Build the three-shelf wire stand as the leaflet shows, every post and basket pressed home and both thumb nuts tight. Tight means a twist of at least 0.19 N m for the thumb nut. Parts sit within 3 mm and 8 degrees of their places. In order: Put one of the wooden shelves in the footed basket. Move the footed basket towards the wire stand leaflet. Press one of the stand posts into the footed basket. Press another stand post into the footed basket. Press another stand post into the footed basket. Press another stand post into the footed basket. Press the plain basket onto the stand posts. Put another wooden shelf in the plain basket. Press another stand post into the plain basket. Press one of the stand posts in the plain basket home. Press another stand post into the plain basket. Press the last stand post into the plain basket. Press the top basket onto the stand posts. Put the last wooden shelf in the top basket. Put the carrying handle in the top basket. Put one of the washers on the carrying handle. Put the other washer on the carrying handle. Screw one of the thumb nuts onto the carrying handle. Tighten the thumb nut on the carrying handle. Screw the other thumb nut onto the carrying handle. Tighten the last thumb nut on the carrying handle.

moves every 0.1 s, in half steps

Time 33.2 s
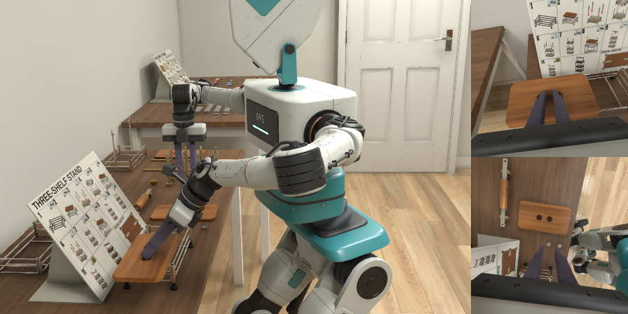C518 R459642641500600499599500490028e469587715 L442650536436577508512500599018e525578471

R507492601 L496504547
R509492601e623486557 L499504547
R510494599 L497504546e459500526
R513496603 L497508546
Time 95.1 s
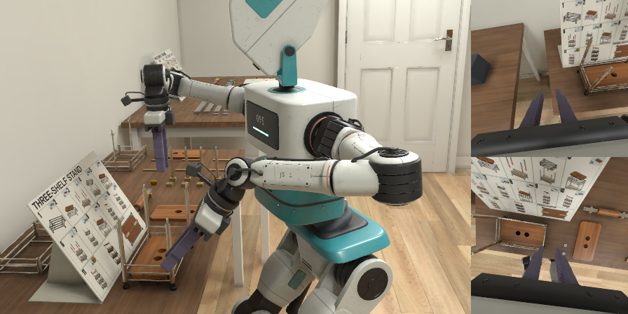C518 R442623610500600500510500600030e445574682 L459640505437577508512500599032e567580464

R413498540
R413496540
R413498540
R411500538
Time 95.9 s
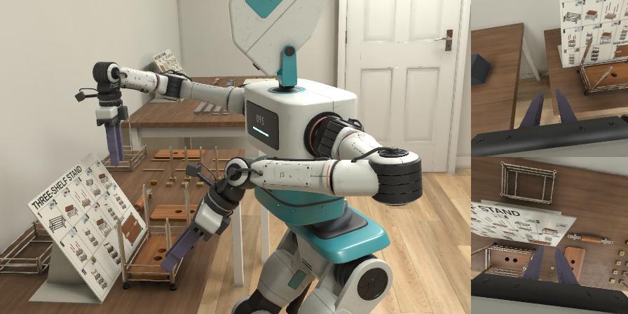C518 R407622626500600500511500599030e446577686 L459640504437577507511500599032e567580464

R483500508
hold
hold
hold
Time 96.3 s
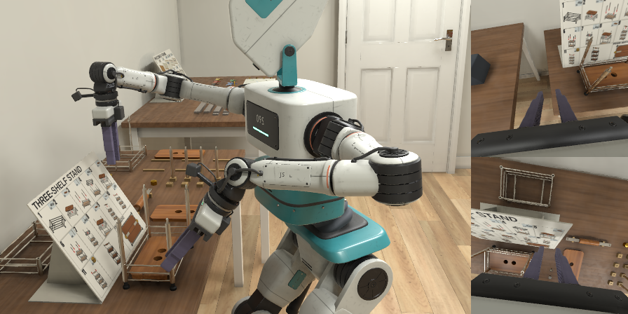C518 R405622627500600500511500599030e446577685 L459640504437577508512500599032e567580464

R498496499e502490501 L500496500
R498486499e502480501 L500486500e500488500
R500472500e502470501 L500472500e500476500
R500460500e500462500 L500462500e500464500
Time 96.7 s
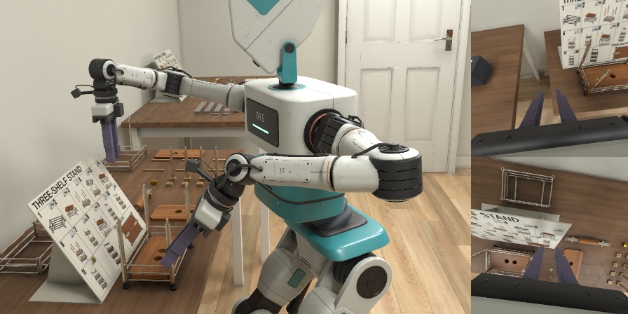C518 R405618627499600500511500599030e446573685 L459637505436577508512500599032e567577464

R500450500e500454500 L500452500e500456500
R500446500e501450498 L500446500e501452498
R500450500e500454500 L501448498e502454501
R501456498e500456500 L500456500e500456500
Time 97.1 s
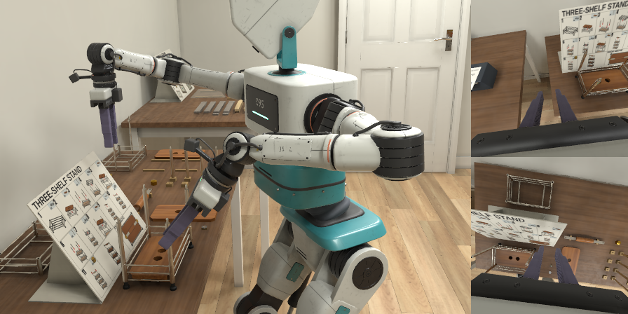C518 R405607627499600500511500599030e446562685 L459626504437577507512500599032e567568464

R501458498e500456500 L500458500e500456500
R500456500e500456500 L500456500e500454500
R500456500e500456500 L500456500e500454500
R500458500e502456501 L500458500e500456500
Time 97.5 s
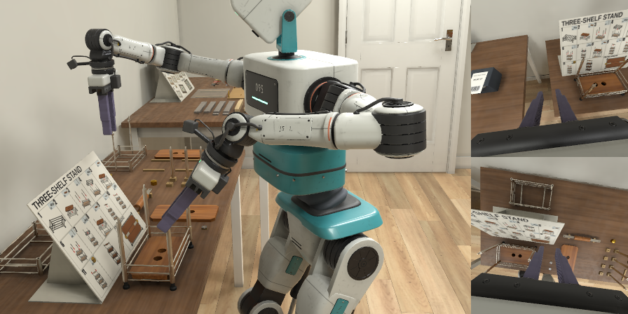C518 R405598627499600500511500599030e446553685 L459616504436577508512500599032e567558464

R500460500e500460500 L500460500e500460500
R500462500e499462502 L500462500e500462500
R500470500e501464503 L500470500e498460499
R500484500 L500484500
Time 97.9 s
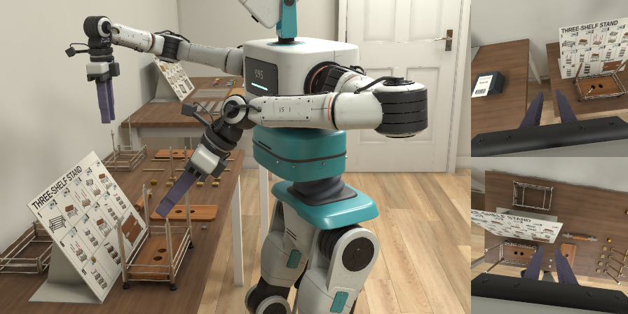C518 R405589627499600500511500599030e446544685 L459608504437577508512500599032e567549464

hold
hold
hold
hold
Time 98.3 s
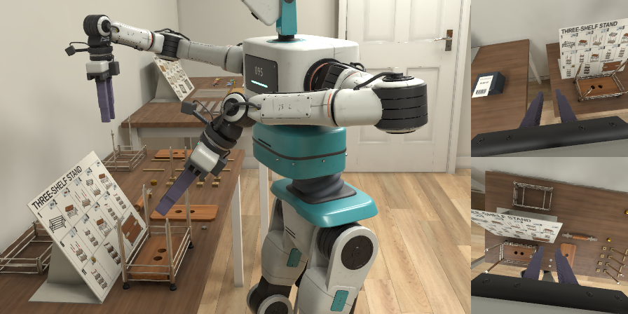C518 R405589627499600500511500599030e446544685 L459608504437577508512500599032e567548464

hold
R501498503
R501498506 B500500501
L503500499 B501500503
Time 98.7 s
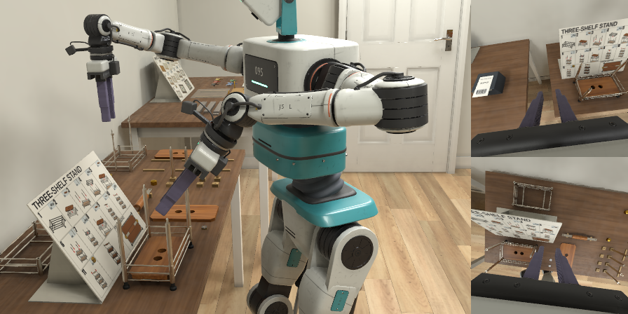C518 R405589627499600500511500599030e446544686 L459608504437577507511500599032e567548464

R502500504 L505500496500498500500 B501500505
R504500505500502500500 L506500494 B501500507
R505500510 L505500496 B501500508
R506500513500502500500 L505498496 B502500509
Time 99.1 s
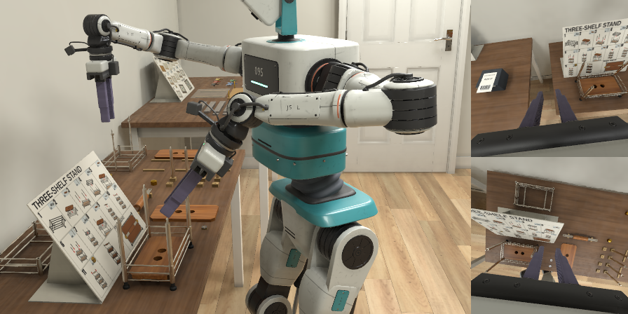C518 R405589626499600500509500600030e445544685 L462608501436577505508500600032e571549464

R506500516500502500500 L503500495500498500500 B503500510
R509500520500504500500 L503500495 B503500512
R509500523500504500500 L505500496 B503500514
R510498525500504500500 L507500497500498500500 B503500515
